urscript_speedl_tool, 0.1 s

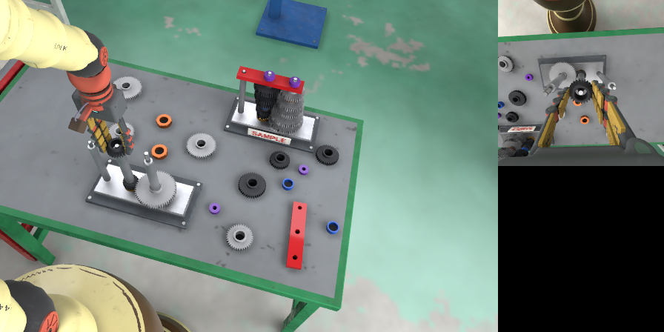R -264 774 532, 0 100 -1, -97 0 26, 48. Base. Camera 1007, 6 85 53, 100 -7 0

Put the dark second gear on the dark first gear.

speedl(in_tool([-0.001, -0.001, 0.143, 0.00, 0.07, -0.04]), a=5)
rq_move(180)
set_base([0.000, 0.000, 0.00])
